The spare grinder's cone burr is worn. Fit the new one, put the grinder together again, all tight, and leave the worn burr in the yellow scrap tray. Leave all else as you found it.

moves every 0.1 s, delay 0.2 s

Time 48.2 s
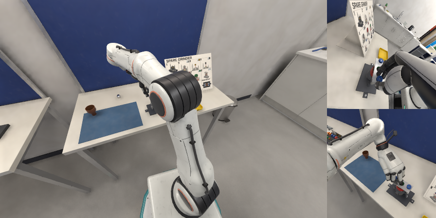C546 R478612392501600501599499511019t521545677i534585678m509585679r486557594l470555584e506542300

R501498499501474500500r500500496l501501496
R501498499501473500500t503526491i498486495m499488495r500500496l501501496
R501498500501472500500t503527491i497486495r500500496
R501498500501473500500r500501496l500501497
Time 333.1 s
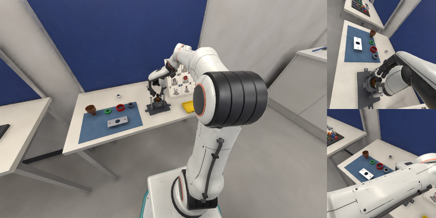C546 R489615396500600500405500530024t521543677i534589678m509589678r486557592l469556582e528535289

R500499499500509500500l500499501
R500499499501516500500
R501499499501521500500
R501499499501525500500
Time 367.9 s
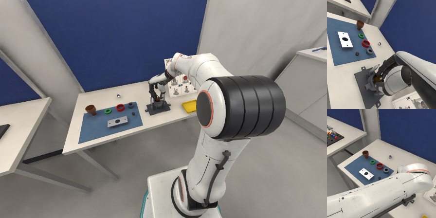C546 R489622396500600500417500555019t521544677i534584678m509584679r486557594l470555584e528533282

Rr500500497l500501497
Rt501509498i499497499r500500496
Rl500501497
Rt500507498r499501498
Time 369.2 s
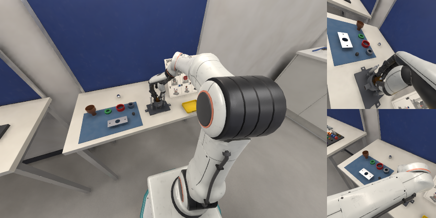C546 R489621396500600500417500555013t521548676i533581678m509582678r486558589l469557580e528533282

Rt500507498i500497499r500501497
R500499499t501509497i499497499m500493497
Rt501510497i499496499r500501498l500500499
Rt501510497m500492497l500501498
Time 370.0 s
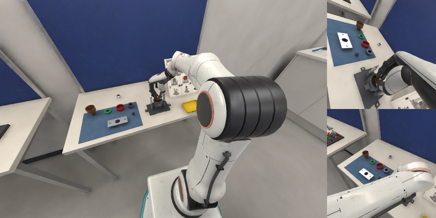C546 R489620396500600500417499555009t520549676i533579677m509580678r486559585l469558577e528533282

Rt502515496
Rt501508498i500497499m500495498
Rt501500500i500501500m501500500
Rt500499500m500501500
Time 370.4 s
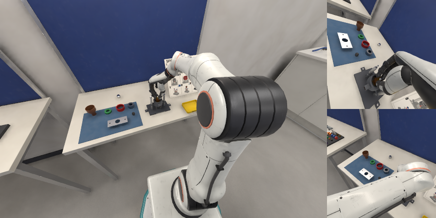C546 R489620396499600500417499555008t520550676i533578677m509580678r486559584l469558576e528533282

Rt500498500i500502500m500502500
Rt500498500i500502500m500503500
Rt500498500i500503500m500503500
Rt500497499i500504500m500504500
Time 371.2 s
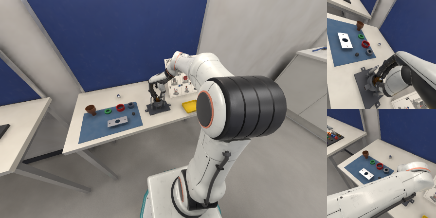C546 R489621396500600500417500555020t520545676i533585678m509587678r486559585l469557577e528533282

R501498499r500500503
Rt501500500r500499502l501500502
Rr500499502l501500502
hold
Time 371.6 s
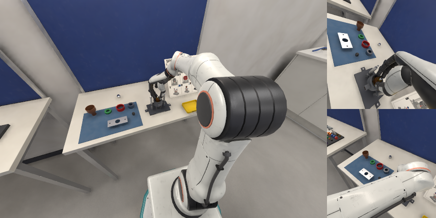C546 R489620396500600500417500555022t521545677i533588678m509588678r486559591l469557582e528533282

Rr500499502l500499501
hold
Rt500505500i500495500m500495500l501499501
hold
Ri500495500m500494500
Rt500499500i500495500m500494500
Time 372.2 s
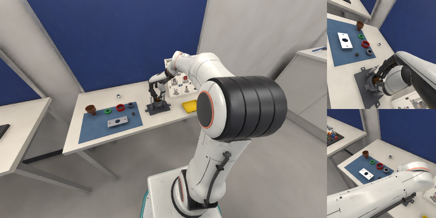C546 R489620396500600500417500555017t521547677i533585678m509586678r486557593l470556584e528533282

Ri500495500m500494500
Ri500494500m500499500
Ri500494500
Rt500505499i500498499m500496498
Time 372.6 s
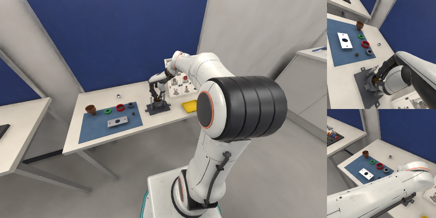C546 R489620396500600500417500555012t521547677i533580678m509581679r486557594l470556584e528533282

Rt501511497i499497497m499493497r500500497l500500497
Rt501515496i498495497m499491496r500500496l501500496
Rt502515496i498494498m499490496r500500496
R501499499t501513496i499494498r500500496l501501496
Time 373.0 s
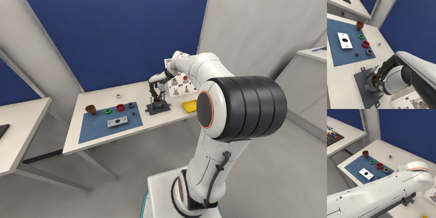C546 R489620396500600500417500555009t521549676i534577677m509581678r486557592l470556583e528533282

Rt501511497i499495498m500491496r500500496
R501498500r500500496l500501497
R501497499r499501496l500501497
R500496499r499501496l500501497
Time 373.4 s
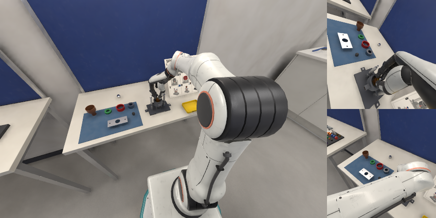C546 R489620396500600500417499555008t521549676i534577678m509581679r486557587l470557578e528533282

R500496499r500501496l500501497
R501497499m499493497r500501497l500501497
R501497499r500502498
R501497500
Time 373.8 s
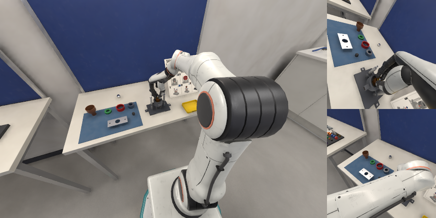C546 R489619396500600500417500555007t521549676i533577678m509579678r486558582l469558574e528533282

Rr499502499l500501499
hold
R500498499
hold
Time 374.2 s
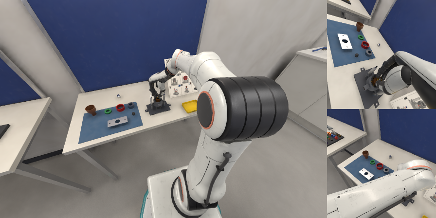C546 R489618396500600500417500555007t521549676i533577678m509579678r486560580l469559573e528533282

hold
hold
R501497500
R501494500
R501493499
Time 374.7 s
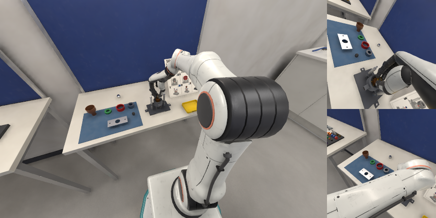C546 R489618396500600500417500555007t521549676i533577678m509579678r485560580l469560572e528533281

R501493499
R501494499
R501494499
R500494499
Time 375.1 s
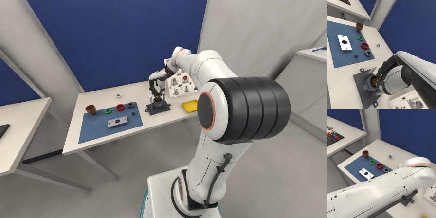C546 R489615396500600500417500555007t521549676i533577678m509579678r485560580l469560572e528533281

R500494499
R500492500
R500489500
R500487499
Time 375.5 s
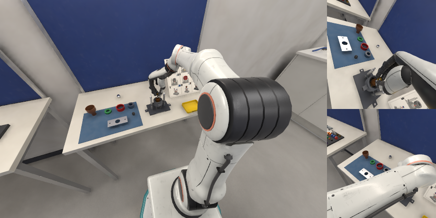C546 R489613396500600500417500555007t521549676i533577678m509579678r485560580l469560572e528533280

R502488499
R506490501
R509493503
R511496504
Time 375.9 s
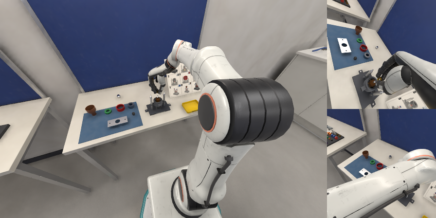C546 R489609396500600500417500555007t521549676i533577678m509579678r485560580l469560572e528533280

R512498503
R513499503
R513500504
R512500505t500511497m500494498r500501499
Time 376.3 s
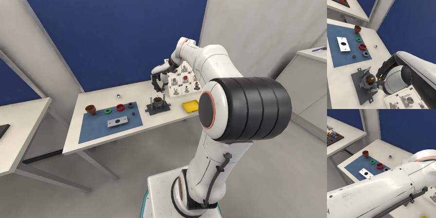C546 R494607398499600500417499555007t521549676i533577678m509579678r485560580l469560572e529533281

R511500504
R509502503
R506505501
R502505500
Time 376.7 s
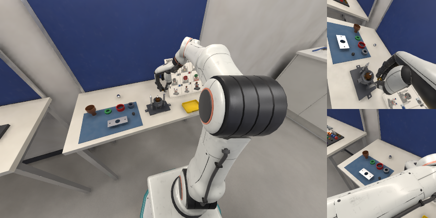C546 R499607400499600500417500555007t521549676i533577678m509579678r486561579l469560572e529533283

R501504499
R500502499
hold
hold
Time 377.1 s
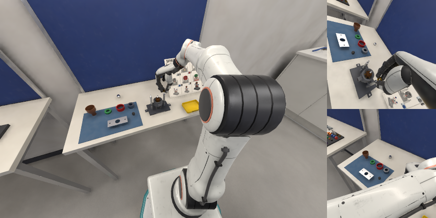C546 R500609400500600500417500555007t521549676i533577678m509579678r486561579l469560572e530533284

hold
R500500499
R500501499
R501502499
R501502499
R501503499
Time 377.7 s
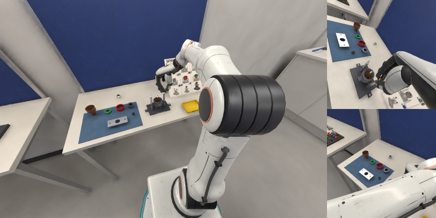C546 R500610400500600500417500555007t521549676i533577678m509579678r486561579l469560572e530533284

R500503499
R500504499
R501504499
R501504499
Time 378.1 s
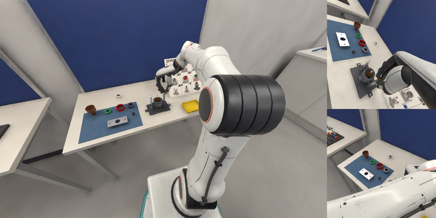C546 R500611400500600500417500555007t521549676i533577678m509579678r486561579l469560572e530533284

R501503499
R500503499
R500504499
R500503499
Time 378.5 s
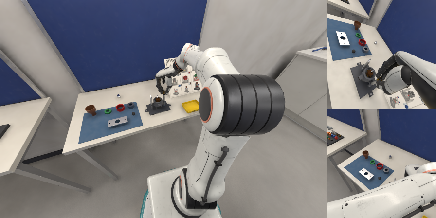C546 R500613400500600500417500555007t521549676i533577678m509579678r486561579l469560572e530533284

R501502500
R501501500
hold
hold
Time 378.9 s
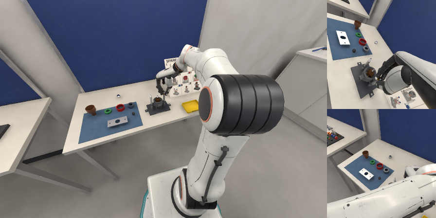C546 R500615400500600500417500555007t521549676i533577678m509579678r486561579l469560572e530533284

hold
Rt500506498i500498499m500497498
Rt500501500i500499500m500499500
Rt500499500i500501500m500501500
Rt500498500i500502500m500502500
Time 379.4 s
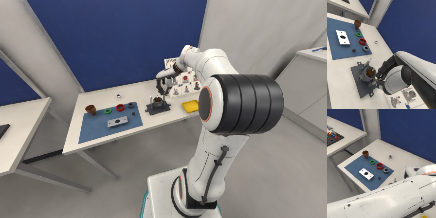C546 R500615400500600500417500555008t521549676i534577678m509579678r486561579l469560572e530534284

R500500499t500498500i500503500m500502500
Rt500498500i500503500m500503500
Rt500495500i500508500m500508499r500498505l501498504
Rt501497500m500506499l500499505
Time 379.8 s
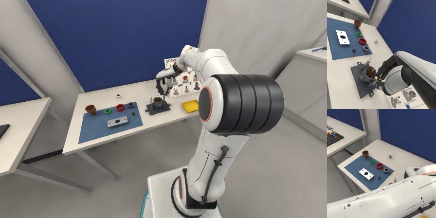C546 R500615400500600500417500555012t521547677i534579678m509582679r486561579l469560572e530533284

Rt501500500r500497509l501497508
Rr500499506l500499505
Ri500501500r500500505l500500504
Rr500500503l500500502
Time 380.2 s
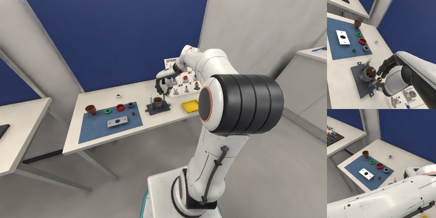C546 R500615400500600500417500555023t521543677i534587678m509588678r486559586l469558578e530533284

Rr500500503l501500502
hold
Rr500499502l501499502
R500498499
R500495499r500499501
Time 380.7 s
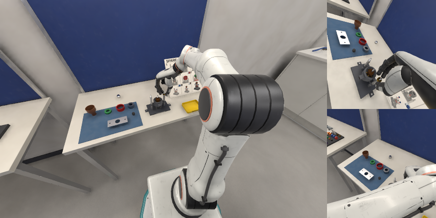C546 R500615400500600500417500555022t521545677i534588678m509588678r486558592l469557583e530533284

R500492499t500499500i500501500m500501500l500499501
R500490499
R500488499i500502500m500501500
R501486499t500499500m500501500
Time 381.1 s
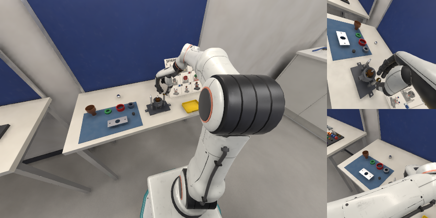C546 R500613400500600500417500555023t521544677i534588678m509589678r486557594l470555584e530533284

R499486498t500498500i500502500m500503500
R495488497t500498500m500502500
R490492496t500497500i500503500m500503500
R488496496t500497500
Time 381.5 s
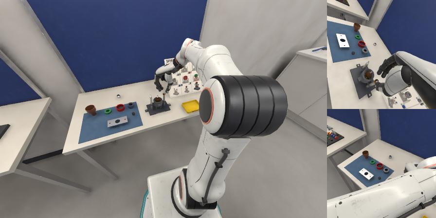C546 R499608400500600500417500555026t521543677i534590678m509590678r486557594l470555585e530533283

R488498495t500496500i500504500m500504500
R487499494
R488500493t500497500i500503500m500503500
R490500494
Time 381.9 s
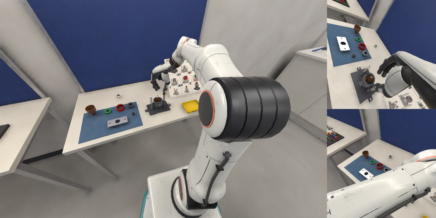C546 R494606398500600500417500555034t521539677i534594678m509594678r486557594l470555585e529533282

R492499496
R494499497i500501500m500501500
R497499498
R499499499
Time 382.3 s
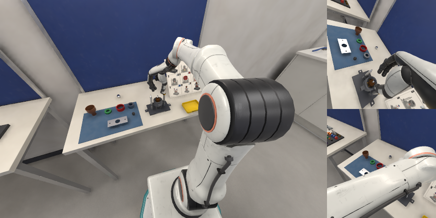C546 R490606396500600500417500555038t521537677i534596678m509597678r486557594l470555585e529533280

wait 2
Rt501498500i500503501m500499499
Rt500487502i498515503m499487492
Rt500469503i495533503m498470468
Rt500461501i492538500m499468446
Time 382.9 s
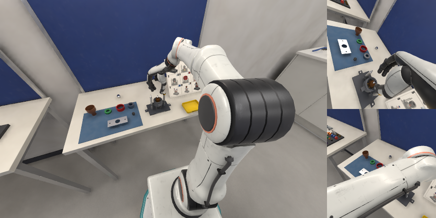C546 R489606396500600500417500555041t521535677i534599679m509596677r486557594l470555585e528533280

Rt500463496i492533495m502484446
Ri493518495m501496464
Rt500490497
Rm500499494
